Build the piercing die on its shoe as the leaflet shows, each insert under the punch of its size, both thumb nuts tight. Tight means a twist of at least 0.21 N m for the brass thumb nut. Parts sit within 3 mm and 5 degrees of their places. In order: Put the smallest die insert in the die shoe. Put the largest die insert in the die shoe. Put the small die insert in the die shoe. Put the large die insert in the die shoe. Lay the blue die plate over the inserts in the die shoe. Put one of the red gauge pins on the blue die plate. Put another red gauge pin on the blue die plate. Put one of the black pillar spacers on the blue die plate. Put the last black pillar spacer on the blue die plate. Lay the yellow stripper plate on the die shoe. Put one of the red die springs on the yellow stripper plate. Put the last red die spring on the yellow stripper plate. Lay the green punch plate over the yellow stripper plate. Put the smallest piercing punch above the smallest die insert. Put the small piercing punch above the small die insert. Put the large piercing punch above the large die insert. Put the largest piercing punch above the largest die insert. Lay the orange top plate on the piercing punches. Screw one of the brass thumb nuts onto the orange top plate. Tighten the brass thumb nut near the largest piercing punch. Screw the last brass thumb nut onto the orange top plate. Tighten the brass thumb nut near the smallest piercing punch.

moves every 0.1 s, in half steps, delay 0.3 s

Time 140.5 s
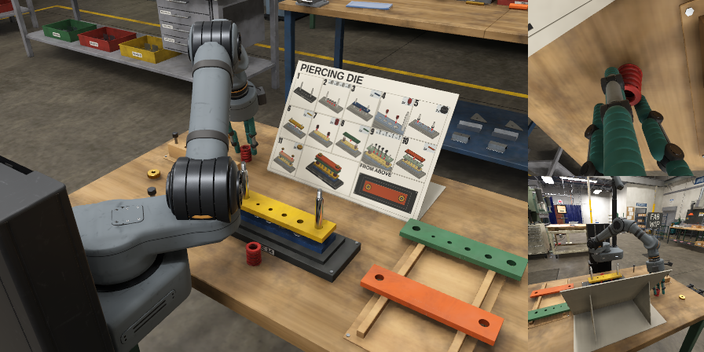C532 R487665548508595530474531408039e479570473

hold
R500488500
R500474500
R499460497495500502500
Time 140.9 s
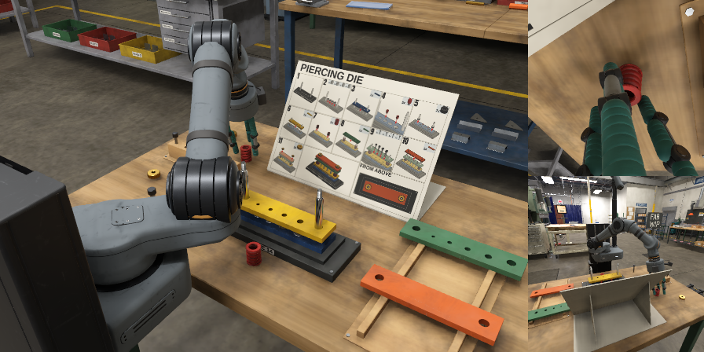C532 R487665548508595530474531408050e479570473

R500452496488502504500
R498454495478502506500
R498464490471504507492
R497476492469504507500
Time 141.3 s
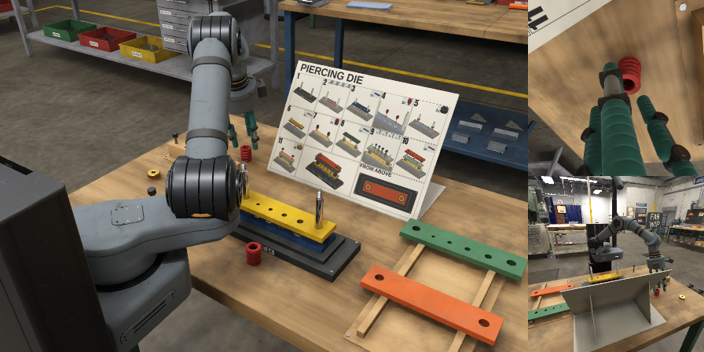C532 R487658548507596528474528408050e479567472

R497484492472502506500
R497490492479502504500
R498494495488502504500
hold
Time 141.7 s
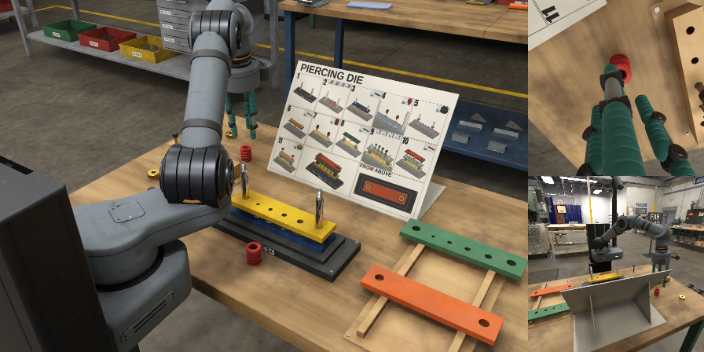C532 R487650546502600508471508405042e479567481

R501500498498500499500
hold
hold
R499514502
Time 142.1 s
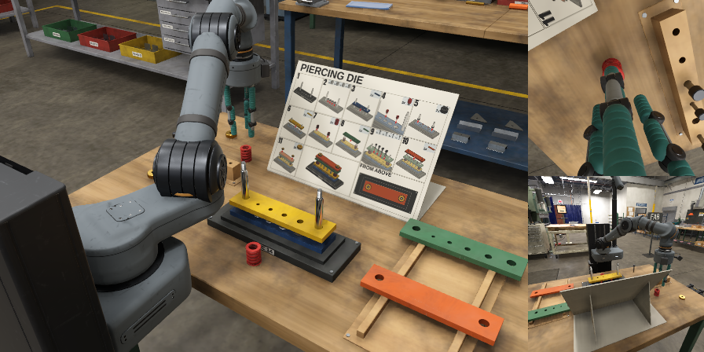C532 R486649545500600500470500405042e478569487

R501528503
R501544503
R501554503
R499554502
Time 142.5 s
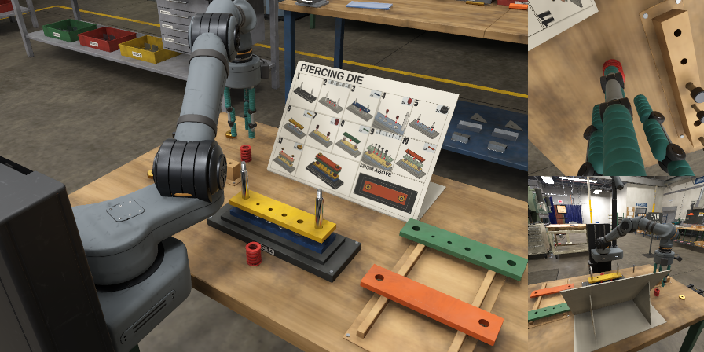C532 R486651545500600500470500405042e478570487

R500546500
R500536500
R500528500
R500516500
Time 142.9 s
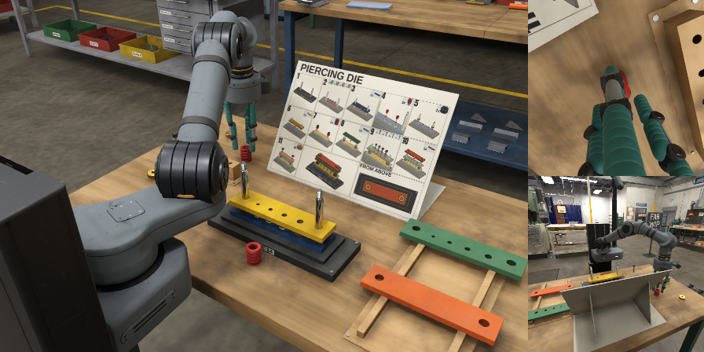C532 R486662546500600500470500405042e479574489

R500506500
hold
R500500500500500500482
hold
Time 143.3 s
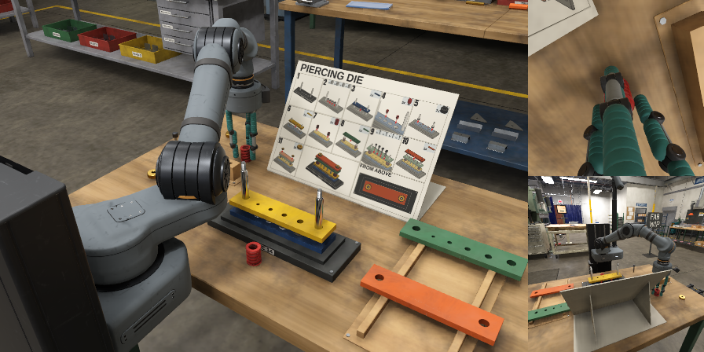C532 R486667546500600500470500405042e479577490

hold
hold
hold
hold
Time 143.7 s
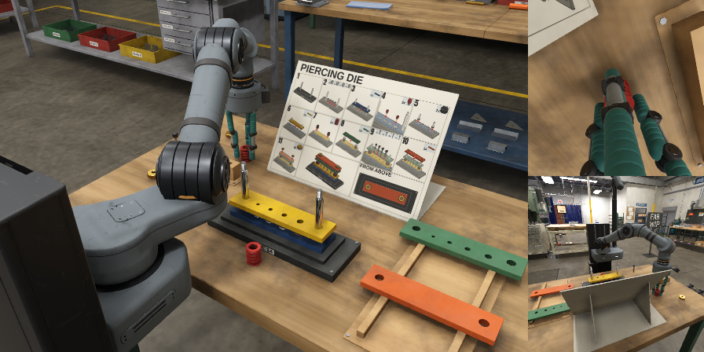C532 R486667546500600500470500405032e479577490

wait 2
R501486498
R500470494
R501452470
R501440444
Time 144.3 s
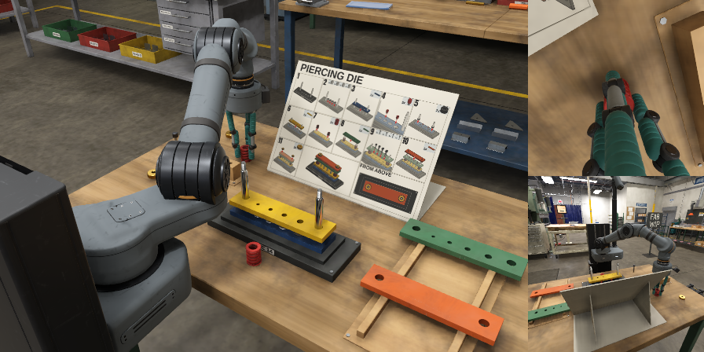C532 R486667546500600500470500405031e479577490

R503434424
R504434413e510440418
R503436408
R502434406
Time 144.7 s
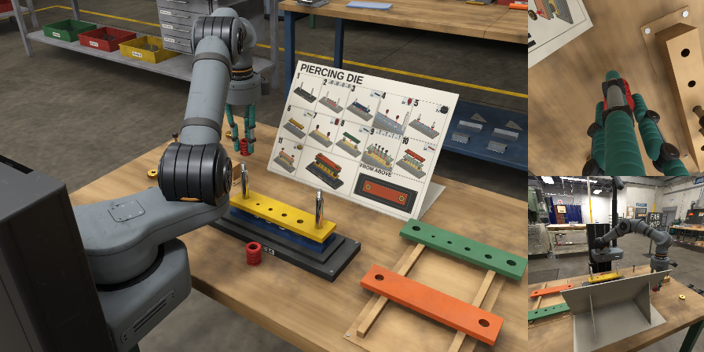C532 R486658540501600501470501405031e480569483

R502434406497498501500
R502436406
R502440406
R504444402
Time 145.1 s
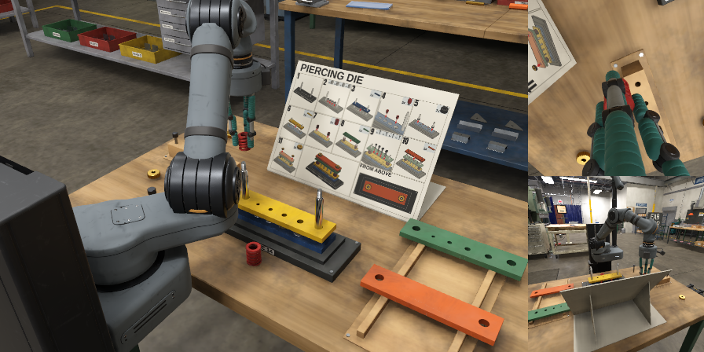C532 R487644521501600501470501405031e481555463

R503450398
R504458396497498501500
R504470400
R502478410
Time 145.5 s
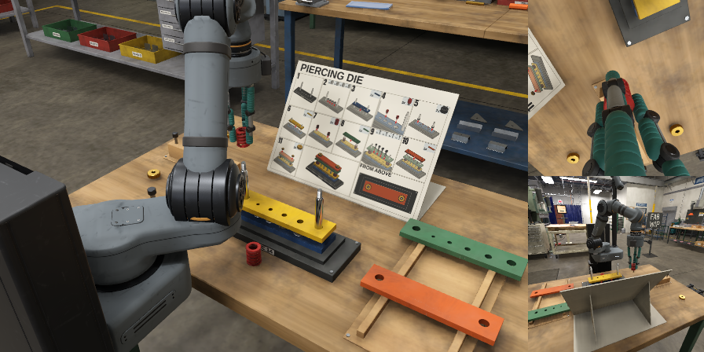C532 R488631500501600501471502404031e481544442

R501488434
R500494459
R499498480496500500500
hold
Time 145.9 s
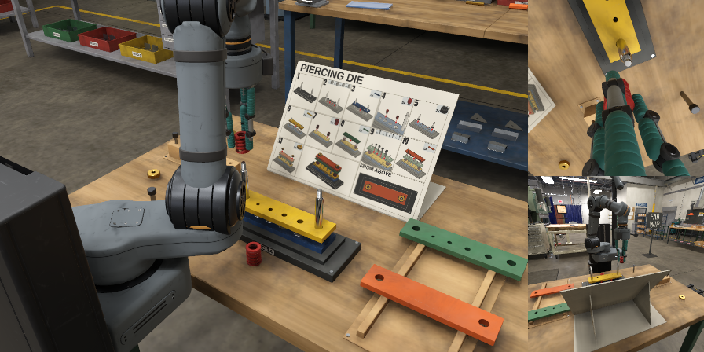C532 R488624479501600502471502404031e480538421

hold
R502510501
R504520502
R504532502
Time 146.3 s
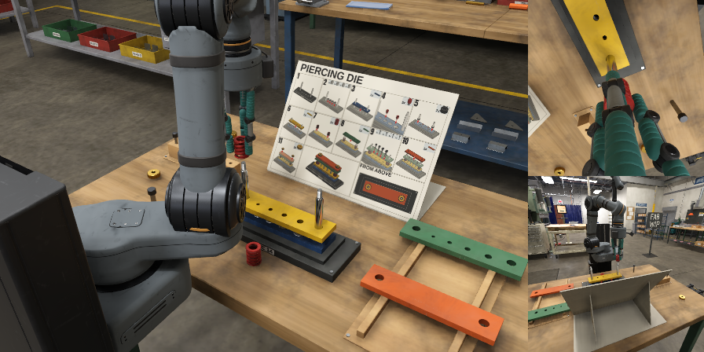C532 R488623473500600500472500404031e480538416

R502538501
R500542500
R500544500
R500556500
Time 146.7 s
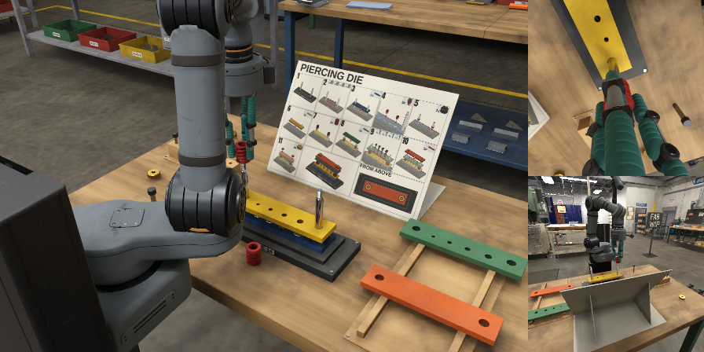C532 R489627474500600499472500404031e480538418

R502566501
R501558503
R501542503
R501530503
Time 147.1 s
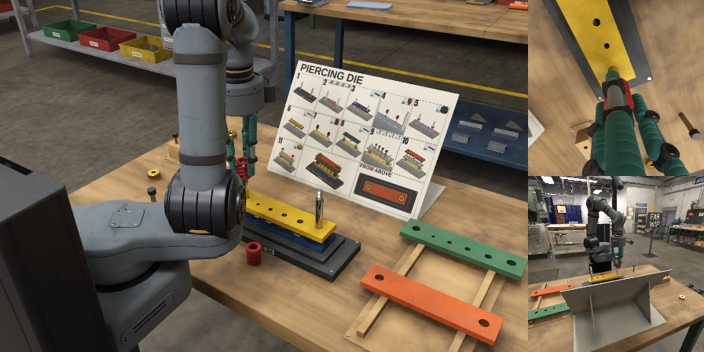C532 R489638473500600499472499404031e481539421

R502522501
hold
hold
R499500502
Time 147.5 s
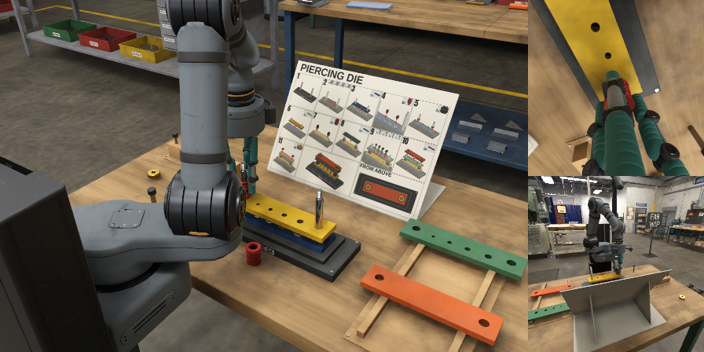C532 R489648473500600500472500404031e482541426

hold
R499500502500500500515
R501498503500500500508
hold
hold
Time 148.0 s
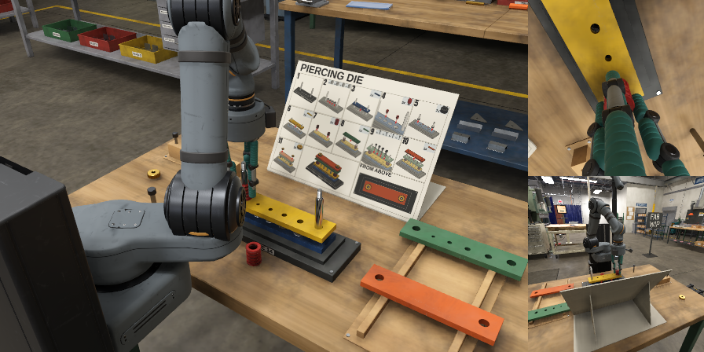C532 R489650473500600500472500404031e482541426

hold
hold
R499488497
R501472498
R500446500
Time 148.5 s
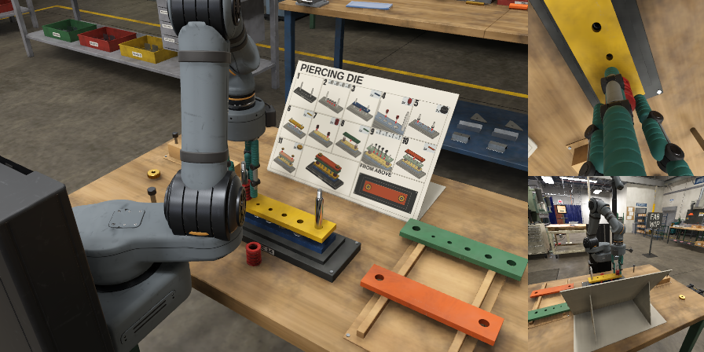C532 R489649474500600500472500404039e482541426

R501426498500498500500
R506422490500494500500
R514434482498488499500
R522462472498480499500
